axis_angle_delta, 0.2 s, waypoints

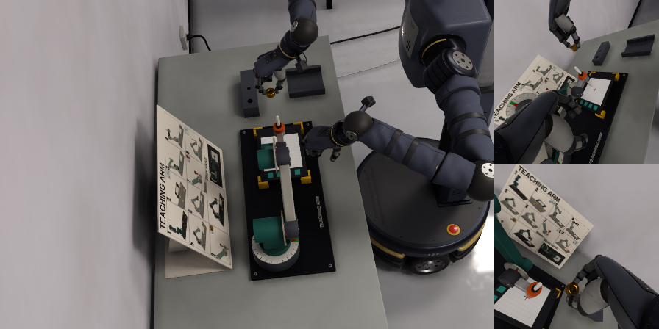R 537 114 259, 3 1 -100, 100 0 3, 11, tips 16 28 124, 15 63 125, 7 45 63, -10 42 56, -22 41 51. L 412 324 213, 0 0 -100, -82 58 0, 41, tips 15 -19 124, 24 -75 125, 6 -75 125, -10 -41 66, -22 -39 59. Base. Camera 521 1337 1625, 6 -58 -81, -99 6 -12

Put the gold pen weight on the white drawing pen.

right position: -0.7 4.1 -1.0; rotation: -0.28 0.96 0.07 2.1; gripper: 0.0; thumb: 0.1 1.4 -0.4; index: 0.2 -1.3 -0.4; middle: 0.0 0.0 0.0; ring: 0.0 0.0 0.0; little: 0.0 0.0 0.0
left position: 0.0 0.0 0.0; rotation: -0.02 0.03 -1.00 0.5; gripper: 4.1; thumb: 0.0 0.0 0.0; index: 0.0 0.0 0.0; middle: -0.1 0.0 0.0; ring: 0.0 0.0 0.0; little: 0.0 0.0 -0.1
base: 0.0 0.0 0.0
